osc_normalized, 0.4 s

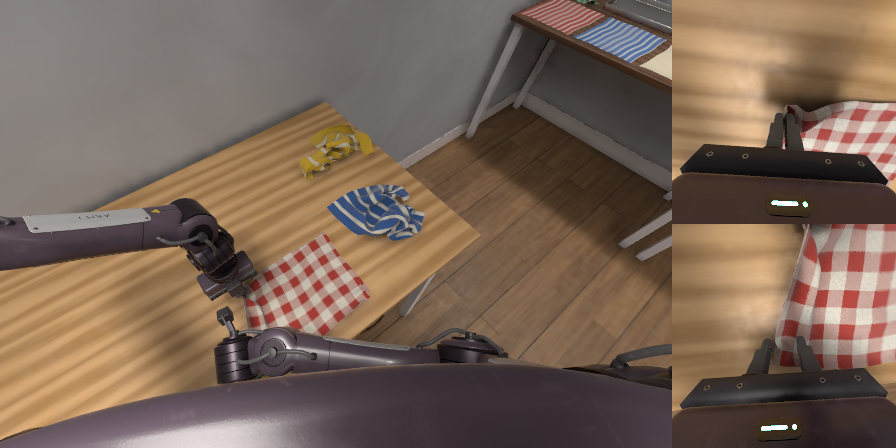R 274 154 843, 23 4 -97, 52 -85 9, 36. L 418 202 863, 0 0 -100, 51 -86 0, 3. Base. Head -6 57. Camera 125 -5 1591, 54 -5 -84, -10 -100 0

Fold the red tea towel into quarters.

[0.005, 0.005, -0.023, -0.003, -0.012, -0.014, 0.35, 0.000, 0.000, 0.000, 0.000, 0.000, 0.000, 0.89, 0.000, 0.000, 0.000, 0.000, 0.000]
